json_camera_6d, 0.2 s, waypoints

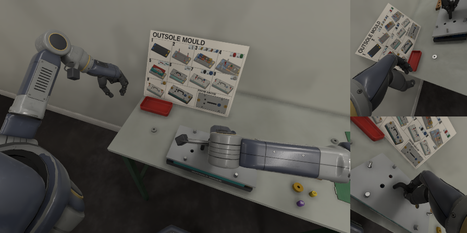R 135 109 596, 9 63 78, 23 -77 59, 0, tips 17 40 124, 21 55 127, 5 46 122, -12 46 121, -28 54 108. L -221 -90 650, 0 64 77, -91 33 -27, 24, tips 15 -27 125, 23 -66 125, 7 -66 125, -10 -40 66, -21 -39 59. Base. Camera 607, 0 -64 -77
{"right": {"position": [0.135, 0.109, 0.596], "rotation": [-0.968, -0.129, 0.216, 0.235, -0.769, 0.594], "gripper": 0.000, "thumb": [0.017, 0.040, 0.124], "index": [0.021, 0.055, 0.127], "middle": [0.005, 0.046, 0.122], "ring": [-0.012, 0.046, 0.121], "little": [-0.028, 0.054, 0.108]}, "left": {"position": [-0.221, -0.090, 0.650], "rotation": [0.422, 0.696, -0.581, -0.907, 0.327, -0.267], "gripper": 0.024, "thumb": [0.015, -0.027, 0.125], "index": [0.023, -0.066, 0.125], "middle": [0.007, -0.066, 0.125], "ring": [-0.010, -0.040, 0.066], "little": [-0.021, -0.039, 0.059]}, "base": [0.000, 0.000, 0.000]}

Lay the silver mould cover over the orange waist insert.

{"right": {"position": [0.135, 0.111, 0.595], "rotation": [-0.968, -0.128, 0.215, 0.234, -0.767, 0.598], "gripper": 0.003, "thumb": [0.016, 0.035, 0.124], "index": [0.021, 0.060, 0.126], "middle": [0.005, 0.055, 0.123], "ring": [-0.013, 0.055, 0.121], "little": [-0.028, 0.061, 0.108]}, "left": {"position": [-0.221, -0.090, 0.650], "rotation": [0.422, 0.696, -0.581, -0.907, 0.327, -0.267], "gripper": 0.024, "thumb": [0.015, -0.027, 0.125], "index": [0.023, -0.066, 0.125], "middle": [0.007, -0.066, 0.125], "ring": [-0.010, -0.040, 0.066], "little": [-0.022, -0.039, 0.059]}, "base": [0.000, 0.000, 0.000]}
